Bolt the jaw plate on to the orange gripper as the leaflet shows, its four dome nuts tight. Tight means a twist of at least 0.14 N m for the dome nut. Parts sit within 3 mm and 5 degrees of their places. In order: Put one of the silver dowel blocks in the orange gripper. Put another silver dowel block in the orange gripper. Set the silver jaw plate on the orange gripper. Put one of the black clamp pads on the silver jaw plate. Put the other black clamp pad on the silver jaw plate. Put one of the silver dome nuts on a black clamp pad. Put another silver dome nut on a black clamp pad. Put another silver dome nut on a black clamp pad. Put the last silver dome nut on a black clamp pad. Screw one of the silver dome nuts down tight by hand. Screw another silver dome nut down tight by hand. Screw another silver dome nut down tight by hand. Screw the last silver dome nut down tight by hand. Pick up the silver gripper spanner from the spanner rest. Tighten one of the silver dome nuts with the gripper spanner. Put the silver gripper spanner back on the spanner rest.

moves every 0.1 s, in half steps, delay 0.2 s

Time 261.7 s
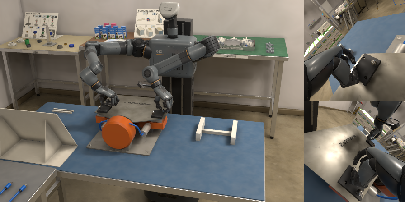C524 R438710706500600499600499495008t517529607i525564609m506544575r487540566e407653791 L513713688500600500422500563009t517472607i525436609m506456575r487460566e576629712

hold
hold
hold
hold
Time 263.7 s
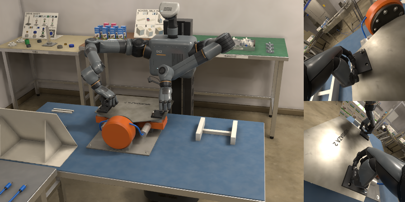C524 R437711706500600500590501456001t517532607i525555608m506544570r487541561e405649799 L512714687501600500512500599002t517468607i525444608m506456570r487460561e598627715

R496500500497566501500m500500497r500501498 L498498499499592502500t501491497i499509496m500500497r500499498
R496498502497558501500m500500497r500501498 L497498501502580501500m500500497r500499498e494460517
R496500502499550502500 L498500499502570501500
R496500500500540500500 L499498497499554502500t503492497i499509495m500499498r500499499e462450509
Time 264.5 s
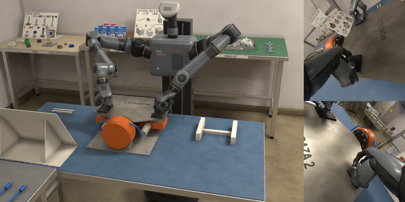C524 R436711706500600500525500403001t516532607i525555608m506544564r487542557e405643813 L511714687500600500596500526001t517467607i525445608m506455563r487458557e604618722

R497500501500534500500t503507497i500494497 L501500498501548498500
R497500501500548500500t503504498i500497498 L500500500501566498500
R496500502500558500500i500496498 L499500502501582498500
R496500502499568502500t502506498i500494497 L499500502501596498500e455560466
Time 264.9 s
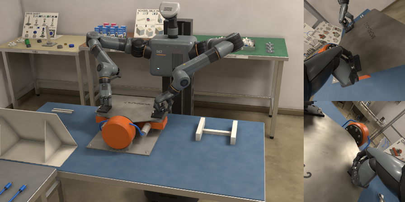C524 R436711706500600500503500400001t516532607i525555608m506545563r486543556e405644814 L511714687500600500600500496001t517467607i525445608m506455563r487458557e609630718

R498500503501576503500t501508497i499493496 L499500502500602500500
R498500503499582502500i499492496 L499500502500574500500
R498498503499582502500t502510496 L500500500501532498500
R500498504499582502500i499492495e507524431
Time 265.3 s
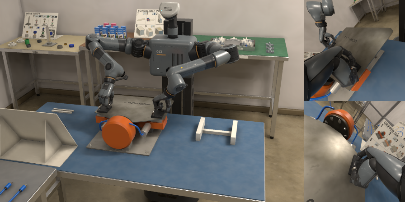C524 R435711707500600500455500411002t517532607i525555609m506545563r486543556e404647809 L511714688500600499576500434001t517467607i525445608m506455563r487458557e601643711

R501498503502580501500
R501498503502580501500
R501498503501580503500
R501498503501554503500e515512453
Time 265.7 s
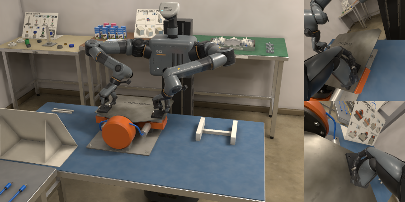C524 R436711707500600499412500452001t516532607i525555609m506545563r486543556e406653795 L511714688500600500566500425001t517467607i525445608m506455563r487458557e597645710

R499498502502522501500
hold
hold
R497494501t502506498i500495497 L500496500t501494498i499505498
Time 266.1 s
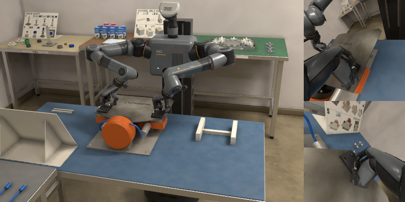C524 R436712708500600500401500489001t516532607i525555609m506545563r486543556e408656785 L511714688500600500566500425001t517467607i525445608m506455563r487458557e597645710

R497490501t500501500i500499500 L500492500t500499500i500501500
Rt500499500i500501500 L500492500t500501500i500499500
R497492501498494499500t500499499i500501499 L500494500500492500500t500502500i500499499
R498496499499466497500t500499499i500502499 L498496499500454500500t500502499i500499498e535474516
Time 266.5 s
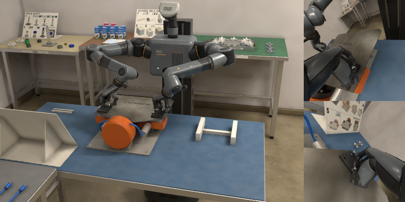C524 R436711708500600500401500490002t516531608i525555610m506545563r486543556e409656785 L511714688500600500566500425002t517468608i525444609m506455563r487458557e598645710

R498500499501438498500t500498500i500503500 L501498498500414500500t500503500i500498499
R500500500501428498500t501496500i501508500m500499503r500499503 L503498499499402502500t501504500i501494500m500501503r500501503e561450535
R500502500501430498500m500499507r500498506 L503498499499404502500t501502500i501493500m500502507r500501505e541436537
R499502497501440498500t501499500m500498507r500497507 L501500498501418503500t500499500i500496500m500502507r500502506
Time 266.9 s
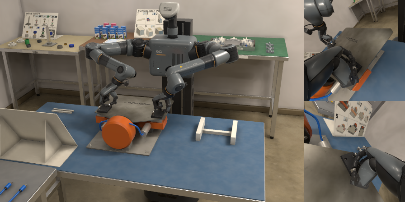C524 R435710707500600500405500467006t516529608i525557609m506545563r486543556e407654791 L511713687501600500586499449006t517470607i525442608m506455563r487458557e604640713

R499502497499452497500t501502500m500500507r500498506 L500500500501438503500m500500507r500501506e502436527
R501500498499462497500t501503500m500500505r500499504 L500500500499450502500m500499505r500500505
R501502498498466499500 L500500500499454502500r500500503
R500502500500468500500r500500502 L502500501499454502500m500500502e500478512
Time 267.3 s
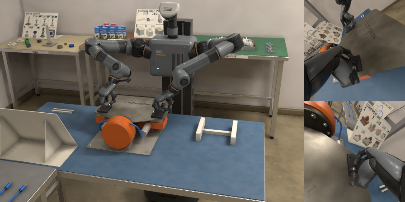C524 R435710707500600500428500430010t517526608i526564609m506543571r487540564e405650802 L511713687501600500600499506009t517471607i526436608m506457571r487460563e609627719

R500500500501462498500t500501500 L503500502502448501500e528526500
R502500497501454498500 L504502500502436501500
R502500497499448497500m500500501 L504500498499426502500
R501500498499438497500 L501496498499414502500
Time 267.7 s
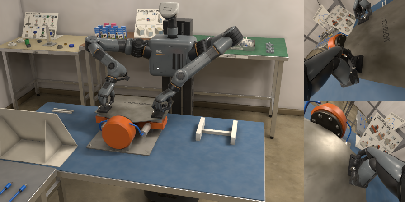C524 R435710707499600500449500414008t518529608i526564609m506543574r487540567e404648808 L511713687501600501591499541008t517471607i526436608m506456575r487460566e609622722

R498500499501428498500 L500498500499400502500e465510476
R499500497501422498500 L499500502499392502500
R502500497499422497500 L500498500499392502500e421492473
R502500497499422497500 L503500502500392500500
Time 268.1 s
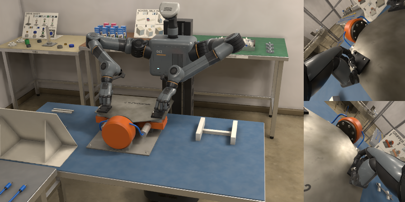C524 R436710706499600500492500400008t517529608i526564609m506543575r487540567e405645814 L512713687500600501550499587008t517471607i526436608m506456575r487460566e608629718

R503498499501422498500 L502500504501392498500e400496479
R504500500501420498500 L500502504501392498500
R505500499501420498500 L500500504501390498500
R507500500502418497500e502522443 L500500507502410497500e429512494
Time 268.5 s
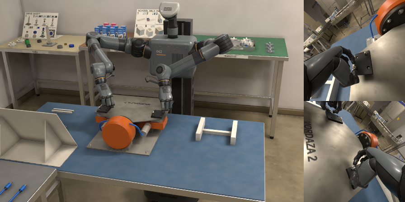C524 R436710706499600500547500412008t517529608i526564609m506543575r487540567e405644812 L513713687499600500473500596008t517471607i526436608m506456575r487460566e591628713

R507498500504416498500 L499500506504452498500
R506498501503416499500 L499500502
R507498504503418499500 L502500501501498498500
R504500505503418499500
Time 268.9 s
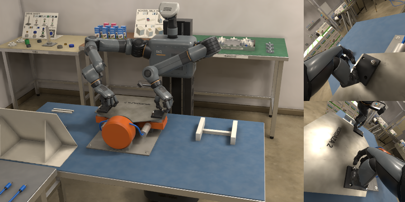C524 R437710705500600499589500454008t517529608i526564609m506543575r487540567e405648801 L512713688500600500423500564008t517471607i526436608m506456575r487460566e577630712

R502500504502416501500e523518432 L500500500500500500500
R501500503502432501500
R501498503502464501500
hold
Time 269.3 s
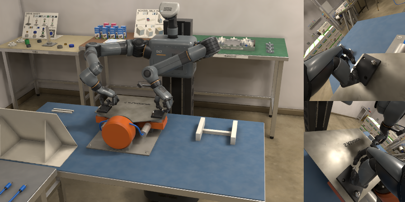C524 R438710706500600499599500512008t517529608i526564609m506543575r487540567e408654786 L513713688500600500422500563008t517471607i526436608m506456575r487460566e576631712

hold
hold
hold
hold
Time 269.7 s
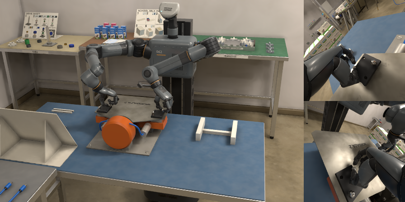C524 R438710706500600499596500528008t517529608i526564609m506543575r487540567e409654783 L513713688500600500422500563008t517471607i526436608m506456575r487460566e576631712

R500504500t500504500i500495500 L502504501t501496500i500504500
R500508500 L502508501
Ri500495500 Lt500497500i499504500
Rt500497500i500495500 Lt500503500i500504500
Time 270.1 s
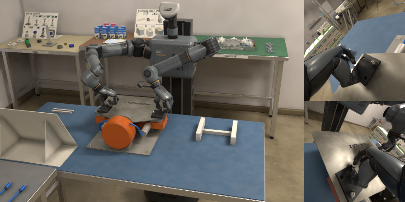C524 R438710706500600499596500528007t517530608i525563609m506543575r487540567e410655783 L513713688500600500422500563007t517470607i525437608m506456575r487460566e576631712

Ri500495500 Li499504500
R502500501500506500500t500499500i500500499 L501500498500508500500i500504500
R498500499500534500500t501504498i500498498m500500499r500500499 L499500497500546500500i499505500
R497502498500564500500t501507498i500497498m500500497r500500497 L499500497500586500500i500499500e561482507
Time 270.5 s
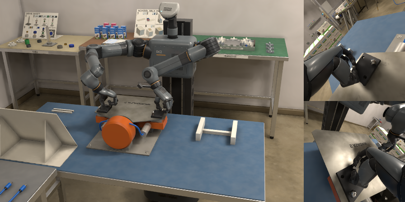C524 R438711706500600500596500528004t517529608i525557609m506543575r487540567e410655782 L513714688500600500422500563005t517471607i525442609m506456575r487460566e576631712

R498500499499578502500t501505498 L498498499500608500500t501496499i500502498m500500499r500500499
R498500499499582502500i500496498m500500497r500500497 L497498501500614500500t501492497i500505496m500500497r500500497e596490516
R498500499499582502500t501505498i500495497m500500497r500500497 L498500499499614502500t501490496i499509495
R497500501499584502500t501506498i500494497m500500497r500500497 L500500500499614502500m500500497r500500497e598504527
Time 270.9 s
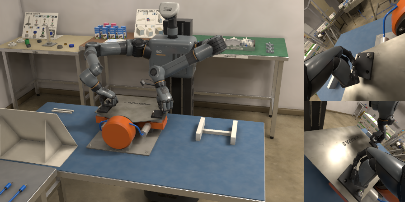C524 R437711706499600500599501490001t517532607i525557608m506544573r487540564e407653791 L513714687501600500464500593005t517471607i525444609m506456575r487460566e587629713

R497500501497584501500t501507497i499493496m500500497r500500497 L500500500500614500500t501490497i499510495m500500497r500500497
R496500500497580501500t501508497m500500497r500500497 L500500500500610500500m500500497r500500497e564498529
R496500500499568502500m500500497 L500502500499596502500t502491497m500500497r500500497
R497500501499560502500t502509497i499491496m500500497r500501498 L500502500500582500500m500500497r500500497e506468518
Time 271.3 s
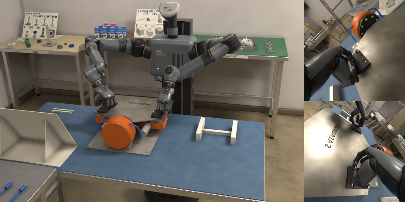C524 R437711706499600500575501434001t517532607i525556608m506544569r487540561e405646805 L512714687501600500545499589002t517469607i525444608m506456571r487460562e606629717

R497500501498554499500m500500497r500501498 L500502500502574501500
R497500501498544499500 L501502498500562500500m500500497r500499498
R497500501500536500500 L501500498500548500500e478480501
R498500499499532502500m500501499r500502499 L499502497500542500500
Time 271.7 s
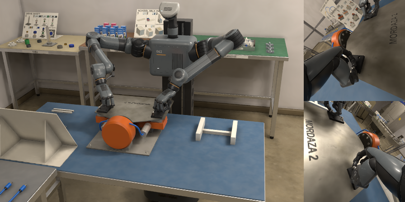C524 R436711706500600500538500408000t516533607i525555608m506544565r487541558e405643812 L511714687501600500590499544001t516468607i525444609m506456567r487460558e609623721

R498500499499532502500 L501502498500542500500m500499498r500499499e523556481
R498500499500532500500t503508497i500492496m500501499 L501502498501544498500e527572479
R497500501500542500500t502504499i499496498 L501502498501556498500e518590474
R497500501500554500500 L501502498501574498500
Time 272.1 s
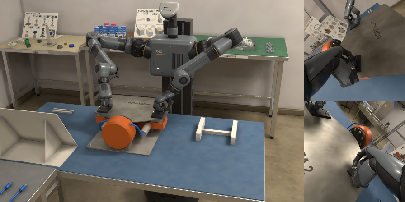C524 R436711706500600499514500401001t516533607i525555608m506544564r486543556e405644814 L511714687500600499599500512002t516468607i525444609m506456564r487459557e608625720

R497500501501564503500i500495497 L501502498501590498500
R497500501501574503500t502506497i500494496e498514464 L500502500501602498500
R496500502499580502500t502507497i500493495 L500502500502594501500
R498500503499582502500t502508497i499492495 L500502500502558501500
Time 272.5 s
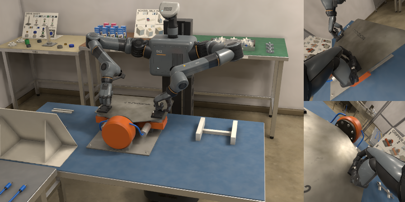C524 R436711707500600500477500403002t517532608i525556609m506545563r486543556e405646812 L511714688501600499592499460002t516468607i525444609m506455563r487458557e607642714

R499498502499582502500t502509497i499491495
R499498502500580500500t502510496i499491494
R499498502500580500500e517520426
R501498503501582503500
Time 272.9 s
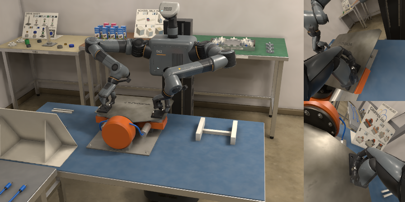C524 R435711707500600499426499432001t517532607i525555609m506545563r486543556e405650801 L511714688499600500566500425002t516468607i525444609m506455563r487458557e599648710

R501498503501572503500
R500498500502542501500
hold
R498496499501502498500
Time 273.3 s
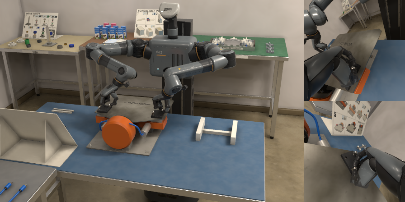C524 R436712708499600499401499483001t516532607i525555609m506545563r486543556e408655787 L511714688500600500566500425002t516468607i525444609m506455563r487458557e599648710

hold
hold
R497492501t502506498i499494496 L499496497t502495498i500507496r500499500
R497490501t501501499i500499499 L499494497t501499499i500502499r500499500
